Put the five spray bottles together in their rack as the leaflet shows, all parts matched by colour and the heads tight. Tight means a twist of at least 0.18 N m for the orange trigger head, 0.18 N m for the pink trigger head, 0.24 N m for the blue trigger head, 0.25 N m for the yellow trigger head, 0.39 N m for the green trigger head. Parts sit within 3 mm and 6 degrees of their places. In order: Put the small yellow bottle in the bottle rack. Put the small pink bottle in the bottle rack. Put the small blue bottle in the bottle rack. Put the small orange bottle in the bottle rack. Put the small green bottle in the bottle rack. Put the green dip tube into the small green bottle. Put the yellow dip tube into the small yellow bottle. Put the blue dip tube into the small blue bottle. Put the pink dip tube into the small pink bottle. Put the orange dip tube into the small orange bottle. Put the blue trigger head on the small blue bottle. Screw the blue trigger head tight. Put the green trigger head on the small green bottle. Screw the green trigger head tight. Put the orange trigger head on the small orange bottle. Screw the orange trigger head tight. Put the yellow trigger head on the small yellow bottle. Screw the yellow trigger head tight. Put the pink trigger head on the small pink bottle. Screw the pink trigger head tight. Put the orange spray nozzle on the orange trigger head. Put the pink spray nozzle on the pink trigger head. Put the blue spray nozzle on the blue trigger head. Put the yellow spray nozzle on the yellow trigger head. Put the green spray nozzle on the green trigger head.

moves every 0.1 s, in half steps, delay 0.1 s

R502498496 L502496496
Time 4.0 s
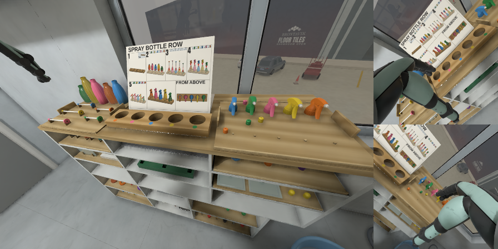C538 R527499271500600500528500596080t513490603i518589604m503590605e586486228 L428515302500600500473500404081t513510603i518411604m503410605e379527257 E517515

R500490494 L500488494
R500472490502500500500e496474486 L498472490502500500500e496474488
R498454488e496448468 L498454488e492452478
R498444486e494436462 L500444486502500500500e494438472
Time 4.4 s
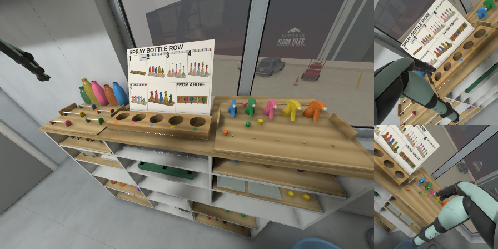C537 R528499273500600500528500596080t513490603i518589604m503590605e585485225 L429515304500600501473501404081t513510603i518411604m503410605e380527257 E517515

R502448492502500500500e494444470 L500446490e496438474
R504458502e496450480 L502458500e494442474
R504464508e496452484 L504464506e494442474
R504468508498500502500e498454486 L504468506e494444474
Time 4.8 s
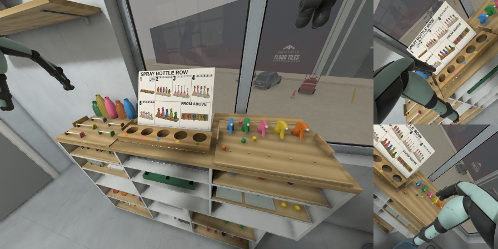C533 R531503282501600501529499596080t513490603i518589604m503590605e586487228 L432520313500600501472501404081t513510603i518411604m503410605e381527262 E517515

R504480506e502462492 L502480502500500500500e492456478
R504496502e504482500 L502494500e494480490
R504502500500500500500 L502500500500500500500e500496500
hold
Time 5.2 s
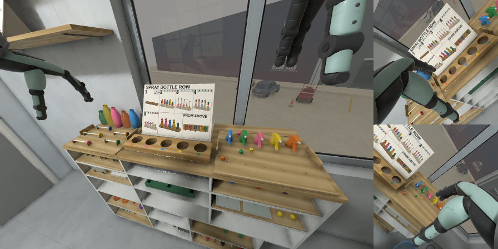C531 R533509288500600500529500596080t513490603i518589604m503590605e588490231 L434525319500600500471500404081t513510603i518411604m503410605e382529264 E517515

hold
hold
B500501500
B500504500
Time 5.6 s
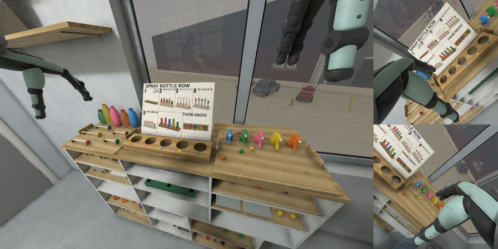C531 R533509287500600500529500596080t513490603i518589604m503590605e588489230 L434525319500600500472500404081t513510603i518411604m503410605e381529263 E517515

B501510500
B502516500
B503521499
B504527499
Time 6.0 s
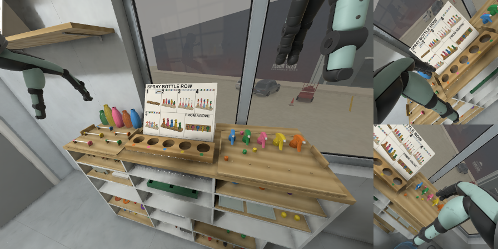C531 R533509287500600500529500596080t513490603i518589604m503590605e587489231 L434525319500600500471500404081t513510603i518411604m503410605e381529264 E517515

B504533500
B505538500
B506542499
B506547499
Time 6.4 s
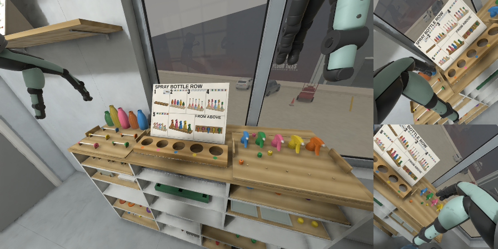C531 R532508287500600500529500596080t513490603i518589604m503590605e588489231 L434524319500600500471500404081t513510603i518411604m503410605e381529264 E517515

B506552499
B507555499
B508558499
B508562499
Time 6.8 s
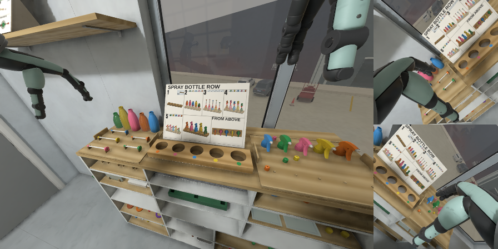C531 R532508287500600500529500596080t513490603i518589604m503590605e588489231 L434525319500600500472500404081t513510603i518411604m503410605e381529264 E517515

B508565499
B508567499
B509569499
B509570499
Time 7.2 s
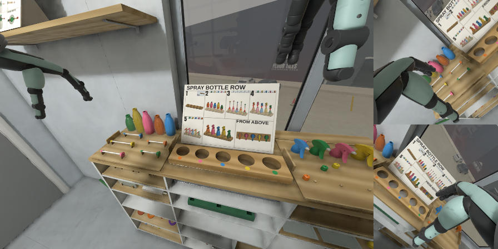C531 R532508287500600500529500596080t513490603i518589604m503590605e588489230 L434525319500600500472500404081t513510603i518411604m503410605e381529263 E517515

B509571499
B509571498
B509571498
B509570499
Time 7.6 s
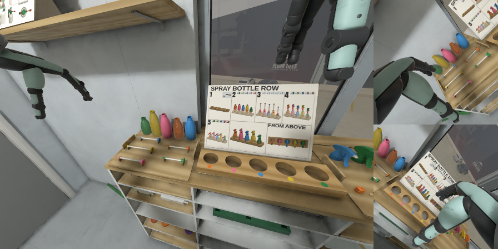C531 R533508287500600500529500596080t513490603i518589604m503590605e588489230 L434525319500600500472500404081t513510603i518411604m503410605e382529263 E517515

B509569499
B509567499
B508565499
B508563499
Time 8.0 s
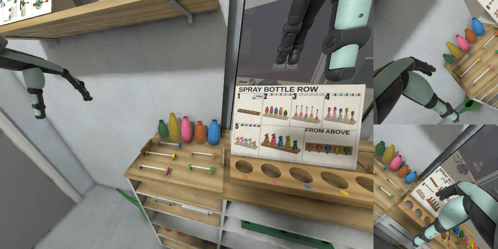C531 R533508287500600500529500596080t513490603i518589604m503590605e592489229 L434525319500600500471500404081t513510603i518411604m503410605e385529262 E517515

B508560499
B507556499
B507552499
B506549499
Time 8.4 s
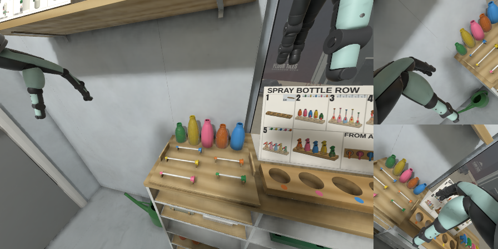C531 R533508287500600500529500596080t513490603i518589604m503590605e589489230 L434525319500600500471500404081t513510603i518411604m503410605e382528263 E517515

B506545499
B505539499
B504534499
B504529500
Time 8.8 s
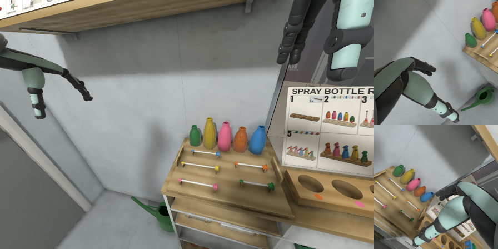C531 R533508287500600500529500596080t513490603i518589604m503590605e589489230 L434525319500600500471500404081t513510603i518411604m503410605e382528263 E517515

B503523500
B502518500
B502512500
B501506500
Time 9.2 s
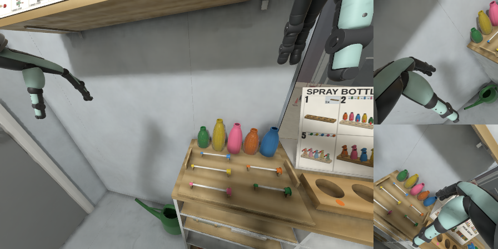C531 R533508287500600500529500596080t513490603i518589604m503590605e589489230 L434525319500600500471500404081t513510603i518411604m503410605e382528263 E517515

hold
hold
hold
hold
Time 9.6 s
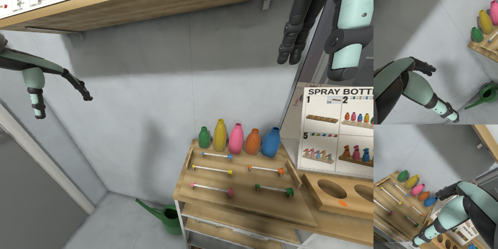C531 R533508287500600500529500596080t513490603i518589604m503590605e588489230 L434524319500600500471500404081t513510603i518411604m503410605e381528263 E517515

hold
E492501
E470503
E437505
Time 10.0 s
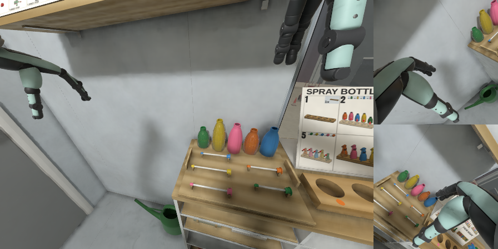C531 R530508288500600500526500597080t513490603i518589604m503590605e588489233 L430524316500600500475500403081t513510603i518411604m503410605e380528258 E515515

E405508
E382510
E374511
E382510
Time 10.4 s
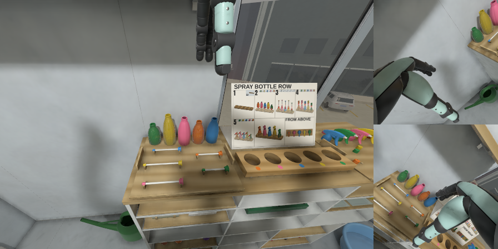C534 R507507294500600500488500599080t513490603i518589604m503590605e580488264 L403523283500600500513500401081t513510603i518411604m503410605e378527211 E493517

E405508
E439505
hold
hold
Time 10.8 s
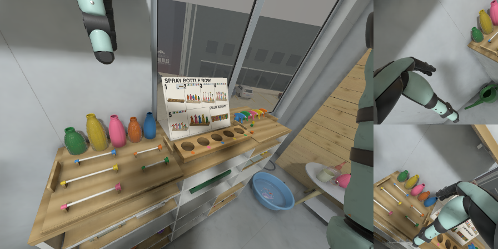C533 R482507290500600500452500588080t513490603i518589604m503590605e562487290 L391523241500600500549500413081t513510603i518411604m503410605e394527165 E470519

hold
hold
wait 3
R502500500498500500500
R500512500492498503500e503506508
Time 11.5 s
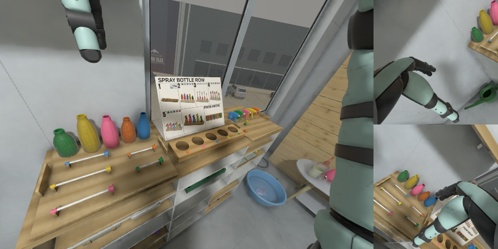C533 R481507290500600500450500587080t513490603i518589604m503590605e560488292 L390523239500600500551500414081t513510603i518411604m503410605e396527163 E469519

R494530500484498505500e509510514
R490548500474498509500e511516522
R486564495461500514500e517522529
R485576487447504516500e522528535
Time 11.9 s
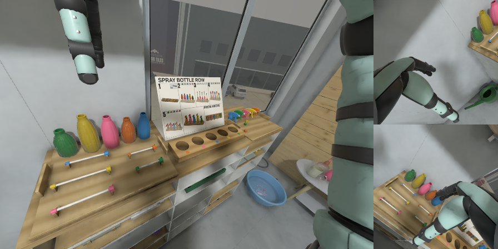C533 R478516289496599484449512585080t513490603i518589604m503590605e563491296 L390523239500600500551500414081t513510603i518411604m503410605e396527163 E469519

R483578475431512521500e526534537
R482574465415522526500e532538537
R480562463403536528500e536544538
R481544471393550527500e538546536
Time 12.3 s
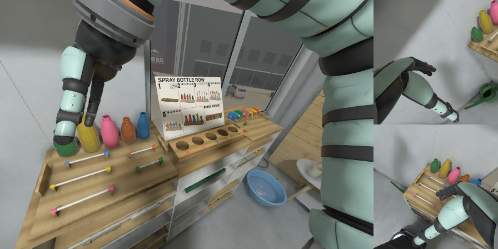C533 R474531282482579442453545576080t513490603i518589604m503590605e567496302 L390523239500600500551500414081t513510603i518411604m503410605e396527163 E469519

R481528489385562523500e539548532
R483520513383574517500e541548528
R486522541384582509500e539546524
R495528564392584503500e537544518
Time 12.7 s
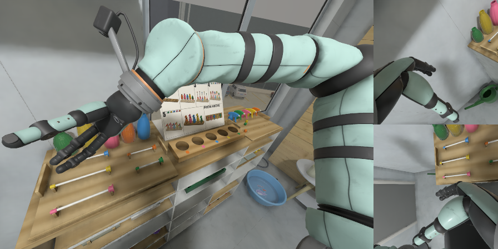C533 R467537280434502425473593526080t513490603i518589604m503590605e578508310 L390523239500600500551500414081t513510603i518411604m503410605e395527163 E469519

R507540576404580496500e535540512
R517548573418572494500e530534509
R523550563434562493500e524526505
R522544547450548492500
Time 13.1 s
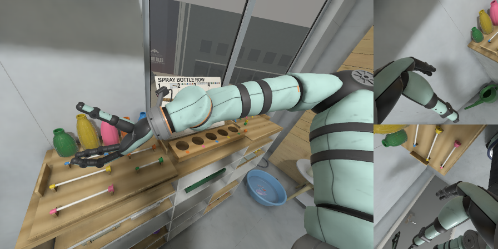C533 R466545298405473486478593472080t513490603i518589604m503590605e585515312 L390523239500600500551500414081t513510603i518411604m503410605e395527163 E469519

R517530529468530493500
R511514512486514497500
R504502502
hold
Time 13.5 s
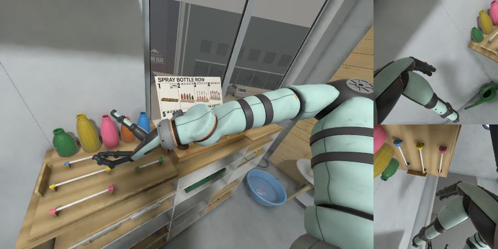C533 R469551305403477510475587458080t513490603i518589604m503590605e586517312 L390523239500600500551500414081t513510603i518411604m503410605e395527163 E469519

hold
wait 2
R502496498
R504494496
hold
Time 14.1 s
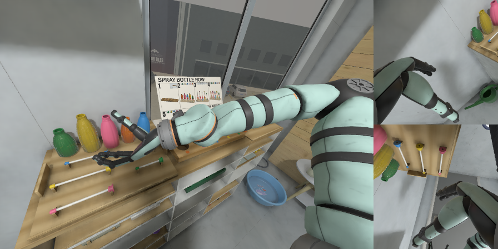C533 R469551305403477510475587458080t513490603i518589604m503590605e586517312 L390523239500600500551500414081t513510603i518411604m503410605e395527163 E469519

R502496498
hold
hold
R500496502500502500500
R491488518496508502500
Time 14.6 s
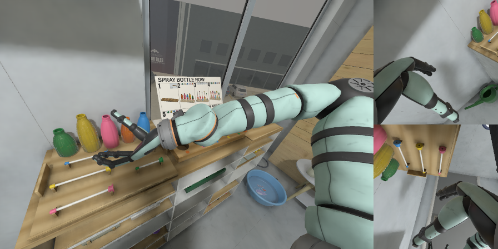C533 R469551304403477510475587458080t513490603i518589604m503590605e586516312 L390523239500600500551500414081t513510603i518411604m503410605e395527163 E469519

R472472547488522505500
R451456578476538509500
R435442605467552516500e433498525
R425434621455564520500e417504530
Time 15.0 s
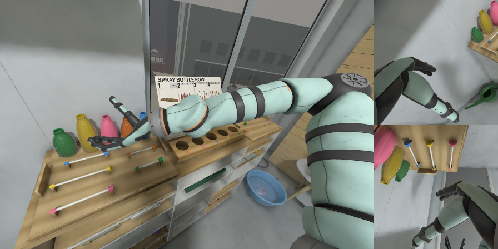C533 R460544319409476533462580454080t513490603i518589604m503590605e576514315 L390523239500600500551500414081t513510603i518411604m503410605e395527163 E469519

R423434622439572525500e401510530
R427446611423576529500e391518527
R434472591411576528500e383530523
R441504561401570524500e383542517
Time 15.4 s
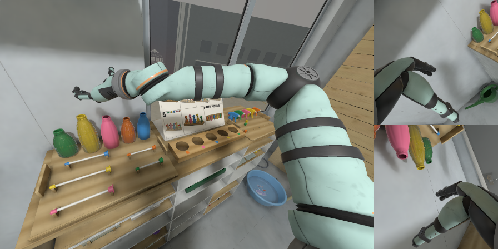C533 R444533343438490578430551451080t513490603i518589604m503590605e559516318 L390523239500600500551500414081t513510603i518411604m503410605e395527163 E469519

R447534526395564521500e386544507
R454558496392556513500e394548499
R461564470398544507500e408546492
R468564453410532500500e421548490
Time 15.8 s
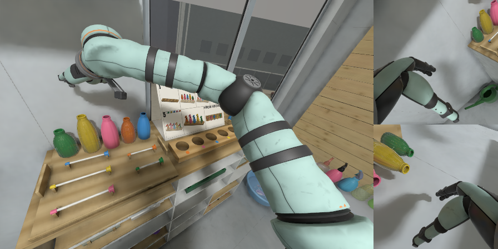C533 R431545349482563576404506473080t513490603i518589604m503590605e531527318 L390523239500600500551500414081t513510603i518411604m503410605e396527163 E469519

R478552451428522497500e439540489
R486538461448514498500e460530492
R495516476472508499500e478514493
R502504490e490506496
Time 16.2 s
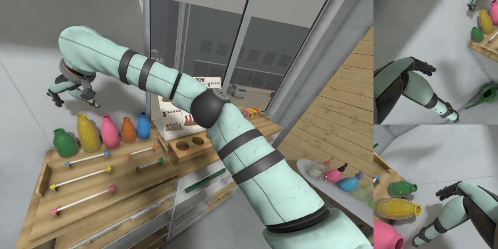C533 R427556338495592539401500487080t513490603i518589604m503590605e522533315 L391523239500600500551500414081t513510603i518411604m503410605e396527163 E469519

R504496496498500500500e492506498
Re494506498
hold
R502498500t500503501i500497501m500497500
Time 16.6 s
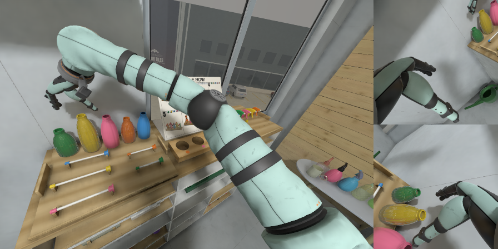C533 R427556338495593537401500487080t513490603i518589604m503590605e522533315 L391523239500600500551500414081t513510603i518411604m503410605e396527163 E469519

R502502500t500509501i500491501m500491500
R504504504502498502500t500512501i500489501m500488500
R504506504t500512500i500488500m500488500
R502506504t500511500i500489500m500488500
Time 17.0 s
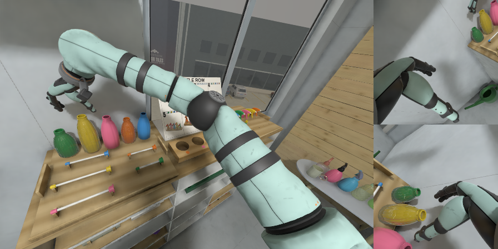C533 R427558339494593537401500486067t513500605i518579606m503580605e522534316 L391523239500600500551500414081t513510603i518411604m503410605e396527163 E469519

Rt500511500i500489500m500488500
Ri500496500m500497500
Rt501525496i500485498m500492499
Rt500503500i500498500m500497500
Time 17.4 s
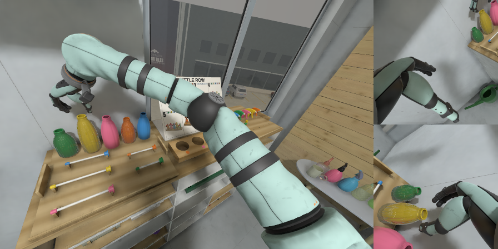C533 R427559339494593537401500486045t513510605i518568606m504569605e522535316 L391523239500600500551500414081t513510603i518411604m503410605e396527163 E469519

Rt501514497i500489498m500492499
Rt499491501i500505500m500501500
R506498500m500501500
Ri500506501
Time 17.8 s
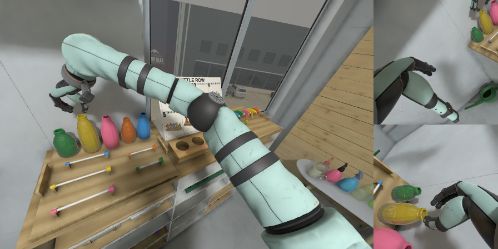C533 R427559339494593537401500486030t513520604i518562605m504564605e522535316 L391523239500600500551500414081t513510603i518411604m503410605e396527163 E469519

hold
hold
R498506502
R494518506
